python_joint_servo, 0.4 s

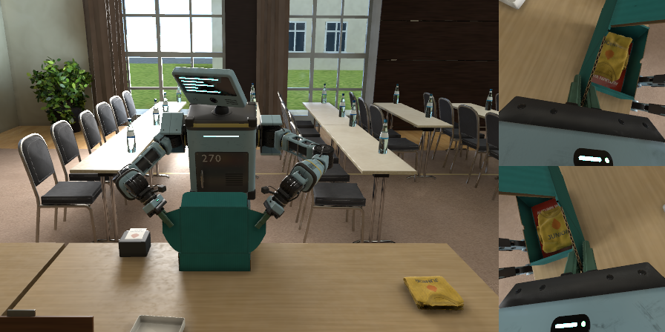R joints 61 37 -38 86 85 -81 -52, 546 -189 212, 12 63 -77, 99 -15 4, 6. L joints 93 46 -92 85 116 -53 -56, 549 166 208, 12 -63 -76, -99 -14 -3, 6. Torso joints 497. Base. Camera 2158 99 941, -96 2 -29, 2 100 1
right.servo_j([1.070, 0.649, -0.668, 1.495, 1.485, -1.416, -0.902])
right.gripper.move(0.006)
left.servo_j([1.631, 0.795, -1.605, 1.478, 2.021, -0.918, -0.977])
left.gripper.move(0.006)
torso.move(0.497)
base.move(0.000, 0.000, 0.000)

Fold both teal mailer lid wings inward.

right.servo_j([0.990, 0.703, -0.649, 1.669, 1.369, -1.307, -0.628])
right.gripper.move(0.008)
left.servo_j([1.668, 0.861, -1.676, 1.649, 1.843, -0.744, -0.626])
left.gripper.move(0.008)
